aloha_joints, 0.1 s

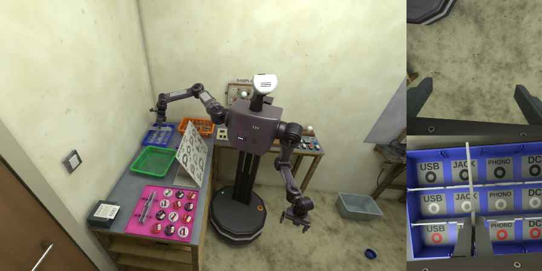R joints 73 132 -97 74 -61 13 -73, 21 -782 920, 8 -20 -98, -94 -35 0, 2. L joints -17 0 20 119 25 -105 -43, 323 368 780, 0 0 -100, 0 100 0, 110. Torso joints 716. Base. Camera 1045 167 1818, -72 -37 -59, -46 89 0
[-0.293, 0.007, 0.346, 2.077, 0.430, -1.827, -0.748, 1.00, 1.272, 2.295, -1.701, 1.294, -1.057, 0.228, -1.276, 0.02, 0.716, 0.000, 0.000, 0.000]

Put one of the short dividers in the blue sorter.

[-0.293, 0.007, 0.345, 2.077, 0.430, -1.827, -0.747, 1.00, 1.276, 2.275, -1.795, 1.108, -0.982, 0.332, -1.380, 0.00, 0.716, 0.000, 0.000, 0.000]
